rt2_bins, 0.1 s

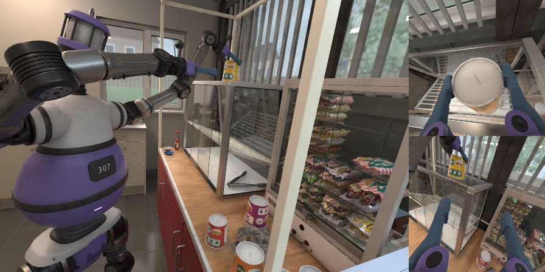R 442 264 1483, 31 95 -3, 95 -31 0, 100. L 430 688 1574, 48 72 -50, 83 -55 1, 91. Camera 803 -479 1427, -40 88 -25, 90 43 8

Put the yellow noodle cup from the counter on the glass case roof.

0 128 128 128 128 128 128 0 123 137 128 128 128 131 56
